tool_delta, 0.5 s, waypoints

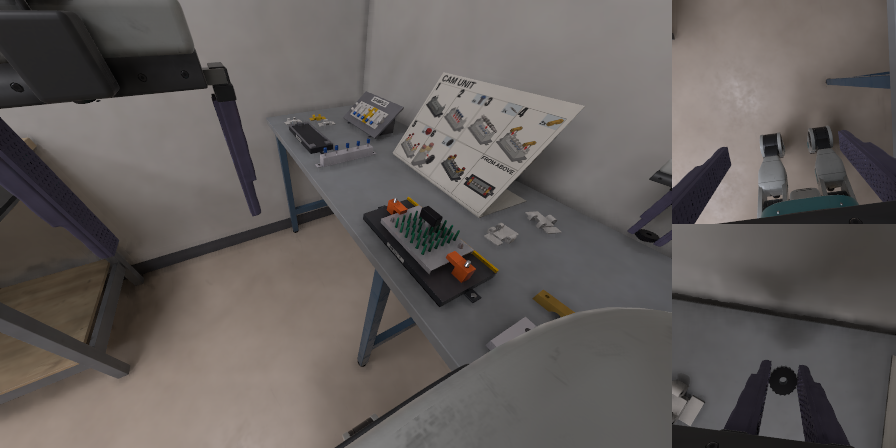R 674 342 338, 19 98 9, 45 0 -89, 31. L -158 156 175, 0 100 0, 90 0 44, 128. Base. Head -26 43. Camera 405, 0 68 73, 100 0 0

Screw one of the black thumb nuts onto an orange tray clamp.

R445486444503499490469 L500500500 E501500
